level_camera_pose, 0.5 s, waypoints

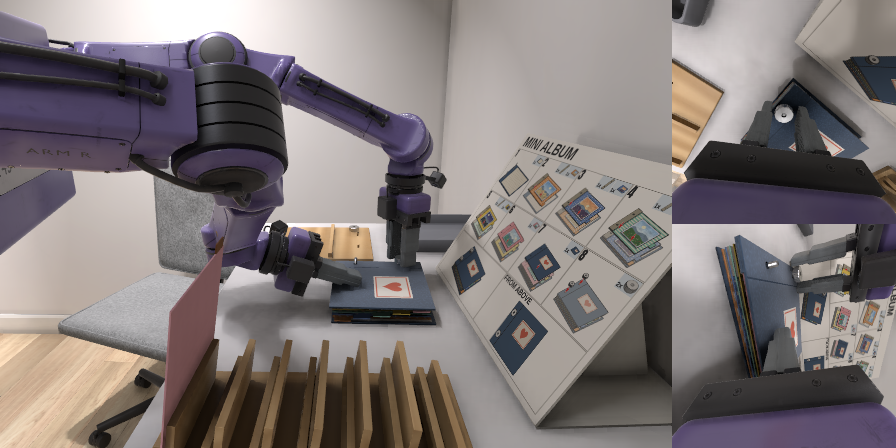R 27 306 677, 92 37 16, 36 -93 6, 0. L 119 300 760, -1 100 0, 44 0 -90, 34. Base. Camera 348, 0 30 95, 100 0 0
R507576419592537516536407506000 L530575440499600500544500410034 B500500500

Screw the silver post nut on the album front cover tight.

R507577419592537516537407506000 L530575440500600500600500507034
